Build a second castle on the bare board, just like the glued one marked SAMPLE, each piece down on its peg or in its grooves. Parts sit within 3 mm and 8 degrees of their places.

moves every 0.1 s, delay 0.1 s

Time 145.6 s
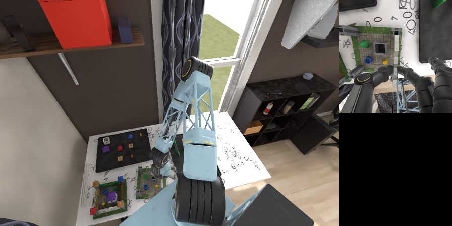C545 R490753357502600500600498507002t500485674i530594676m500510676r470596676e533592411

hold
hold
hold
R500500500501500499500
R500502500502500498500
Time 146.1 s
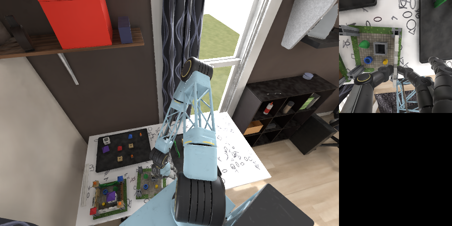C545 R490754357502600501600498507002t500485674i530594676m500511676r470596676e532592411

R499503499503500498500
R499503499503500498500
R500501499
hold
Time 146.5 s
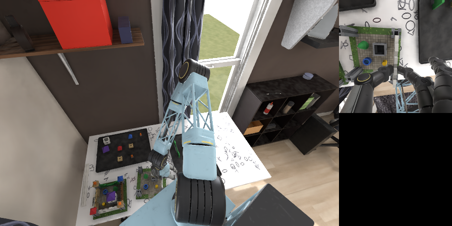C545 R490755357505600504600495507002t500485674i530594676m500510676r470596676e529595412

hold
hold
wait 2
R500500500500499500500
hold
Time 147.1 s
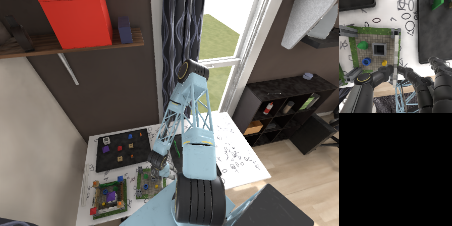C545 R490755357505600504600495507002t500485674i530594676m500510676r470596676e529595412

R500501500
hold
R500501499
R500502500
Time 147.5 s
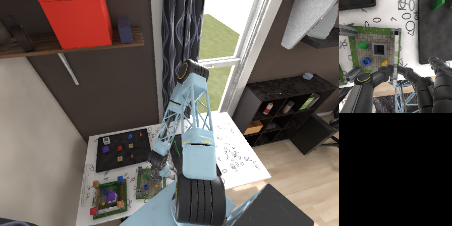C545 R490755357505600504600495507002t500485674i530594676m500511676r470596676e529596412

R500502500
R501502500
R501502500
R500502500
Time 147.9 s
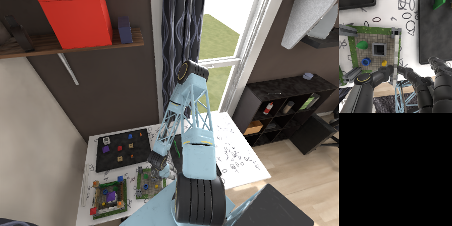C545 R490756357505600504600495507002t500485674i530594676m500511676r470596676e529597412

R500502500
R500502499
hold
R500500500
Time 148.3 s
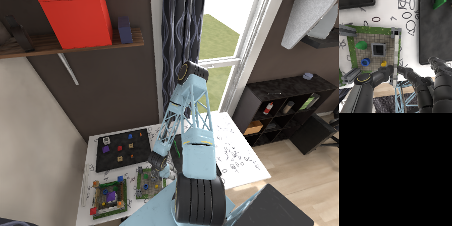C545 R490757357505600504600495507002t500485674i530594676m500511676r470596676e529598412

hold
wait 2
R500501500
R500502500
R500503500
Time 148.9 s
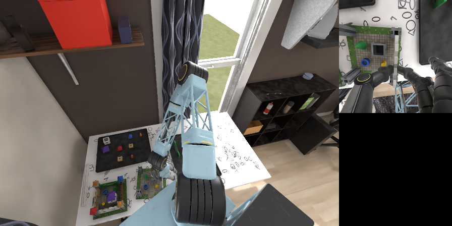C545 R490758357505600504600495507002t500485674i530594676m500511676r470596676e529598412

R500502500e503505501
R500503500
R500504500
R500505500
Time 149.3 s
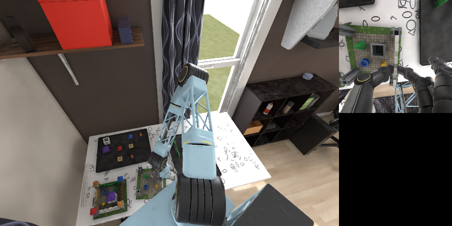C545 R490760357505600504600495507002t500485674i530594676m500511676r470596676e530601413

R500505500
R500505500
R500505500
R500506500
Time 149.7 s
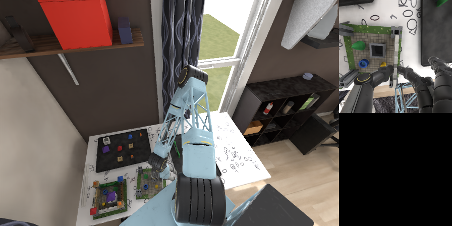C545 R490762357505600504600495507002t500485674i530594676m500511676r470596676e530603413

R500506500
R500505499
R500505499
R500506500
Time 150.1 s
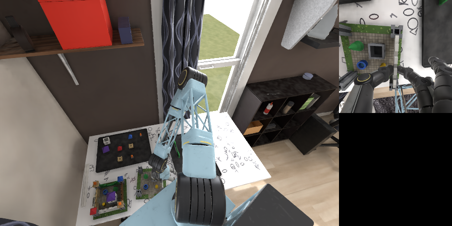C545 R490765357505600504600495507002t500485674i530594676m500510676r470596676e530606414

R500506500
R500505500
R500505500
R500506500
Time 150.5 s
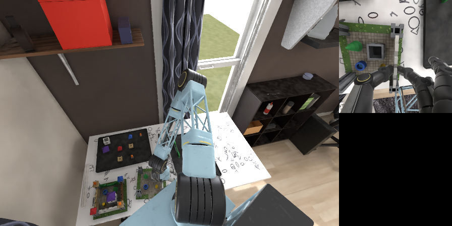C545 R490767357505600504600495507002t500485674i530594676m500511676r470596676e530609414

R500506500
R500505500
R500505500
R500505500
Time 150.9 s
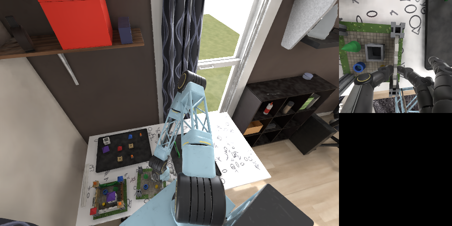C545 R490770357505600504600495507002t500485674i530594676m500511676r470596676e530612415

R500505500
R500505500
R500505500
R500504500
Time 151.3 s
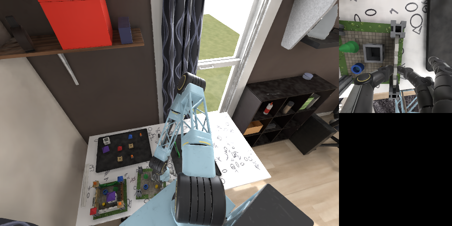C545 R490772357505600504600495507002t500485674i530594676m500511676r470596676e529614415

R500502500
R500502500
hold
R500501500
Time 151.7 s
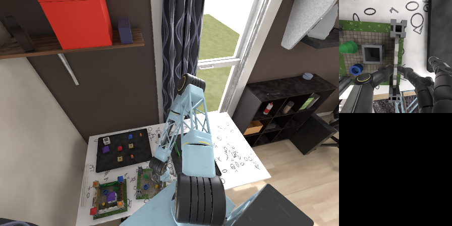C545 R490773357505600504600495507002t500485674i530594676m500511676r470596676e529615415

R500501500
R500502499
hold
R500500500
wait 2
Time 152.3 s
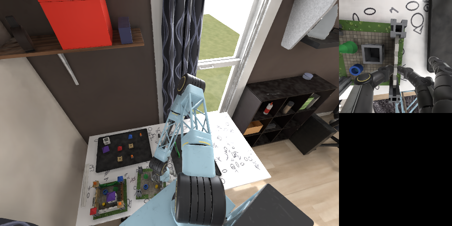C545 R490773357505600504600495507003t500485675i530594676m500511677r470595676e529616415

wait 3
Rt500513495m500479490r500499501
Rt500506498m500490496r500499500
Rt500500499m500499500r500500499
Rt500499500m500501500r500501500
Rr500501500
Rt500499500m500500499
Rm500501500
Rt500496500m500504500
Rt500496500m500504500
Ri500504498r500504498
